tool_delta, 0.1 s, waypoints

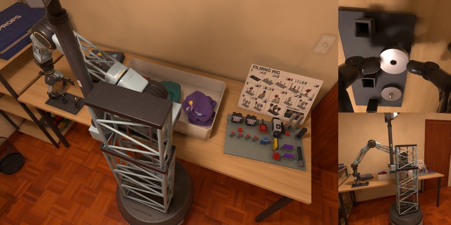R -754 1126 1054, 0 100 0, 37 0 93, 41, tips 0 -35 160, 30 95 176, 0 29 159, -30 95 176. Base. Camera 1181, 0 79 61, 100 0 0

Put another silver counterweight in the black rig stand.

R500500505500500500486t500508497i500500500m500488495r500501500 B500500500
